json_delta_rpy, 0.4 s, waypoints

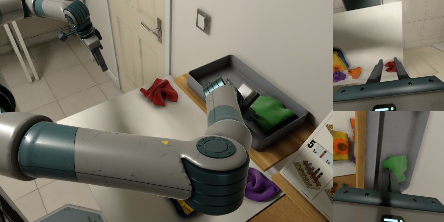R 766 -324 404, 67 0 -74, 74 -1 67, 5. L 484 272 344, 21 0 -98, 0 100 0, 40. Base. Camera 176 -716 1115, 37 58 -73, 84 -54 0

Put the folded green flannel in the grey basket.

{"right": {"position": {"x": 0.2, "y": -0.1, "z": 1.1}, "rotation": {"roll": -0.5, "pitch": 4.3, "yaw": 0.0}, "grip": 0.14}, "left": {"position": {"x": 0.0, "y": 0.0, "z": -0.2}, "rotation": {"roll": 0.0, "pitch": 0.1, "yaw": 0.0}}, "base": {"forward": -0.2, "left": 0.2, "turn_left": 0.0}}
